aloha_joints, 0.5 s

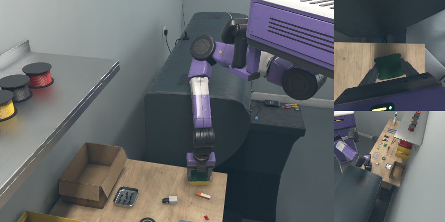R joints -20 97 -142 124 -117 60 2, 536 248 21, 22 -14 -97, -51 -86 1, 71. Torso joints 591. Camera -339 971 1003, 73 -47 -50, -54 -84 1
[-0.344, 1.691, -2.471, 2.165, -2.042, 1.043, 0.035, 0.64, 0.591]

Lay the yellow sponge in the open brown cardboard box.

[-0.334, 1.844, -2.397, 2.057, -1.838, 0.968, -0.338, 0.62, 0.591]
